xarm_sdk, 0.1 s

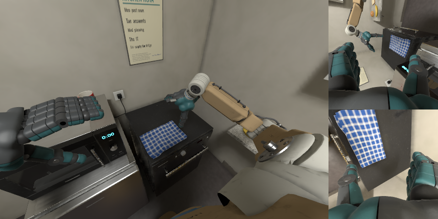R 515 -400 283, 49 0 -87, 85 -22 47, 156, tips 0 -96 180, 43 93 183, 14 93 183, -14 93 183, -43 93 183. L 391 46 470, 8 -85 -52, -10 51 -86, 156, tips 0 97 180, 43 -93 183, 14 -93 183, -14 -93 183, -43 -93 183. Head -31 39. Camera 91 -47 734, 66 -40 -63, -52 -85 0
right.set_servo_cartesian([515.4, -400.1, 283.0, 151.5, -6.0, 79.0])
right.set_gripper_position(850)
right.move_thumb(0.0, -96.1, 180.4)
right.move_index(42.7, 93.4, 183.4)
right.move_middle(14.2, 93.4, 183.4)
right.move_ring(-14.2, 93.4, 183.4)
right.move_little(-42.7, 93.4, 183.4)
left.set_servo_cartesian([391.0, 46.4, 470.1, -121.1, -2.3, -173.2])
left.set_gripper_position(850)
left.move_thumb(0.0, 96.8, 180.2)
left.move_index(42.7, -93.5, 183.3)
left.move_middle(14.2, -93.5, 183.3)
left.move_ring(-14.2, -93.5, 183.3)
left.move_little(-42.7, -93.5, 183.3)
head.move(-31.5, 39.0)

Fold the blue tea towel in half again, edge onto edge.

finish()
